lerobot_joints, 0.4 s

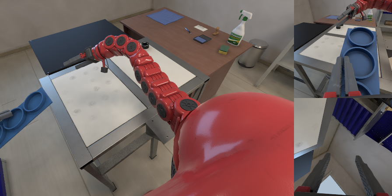R joints 45 26 -19 6 54 -26 -12, 808 -115 230, 51 77 -39, -33 59 73, 61. L joints 74 25 -30 6 57 -32 110, 683 172 228, 31 -88 -36, -93 -36 9, 5. Torso joints 595. Camera 145 -47 666, 50 -40 -77, -62 -78 0
{"right_j1.pos": 45.0, "right_j2.pos": 26.4, "right_j3.pos": -18.6, "right_j4.pos": 6.5, "right_j5.pos": 53.8, "right_j6.pos": -25.6, "right_j7.pos": -12.0, "right_grip.pos": 76, "left_j1.pos": 74.0, "left_j2.pos": 25.1, "left_j3.pos": -29.8, "left_j4.pos": 6.0, "left_j5.pos": 56.7, "left_j6.pos": -31.8, "left_j7.pos": 110.2, "left_grip.pos": 6, "t1.pos": 595.3}

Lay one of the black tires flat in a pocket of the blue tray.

{"right_j1.pos": 46.3, "right_j2.pos": 28.6, "right_j3.pos": -20.0, "right_j4.pos": 4.4, "right_j5.pos": 66.6, "right_j6.pos": -30.7, "right_j7.pos": -2.0, "right_grip.pos": 76, "left_j1.pos": 74.0, "left_j2.pos": 25.1, "left_j3.pos": -29.8, "left_j4.pos": 6.0, "left_j5.pos": 56.9, "left_j6.pos": -31.8, "left_j7.pos": 110.4, "left_grip.pos": 0, "t1.pos": 594.9}
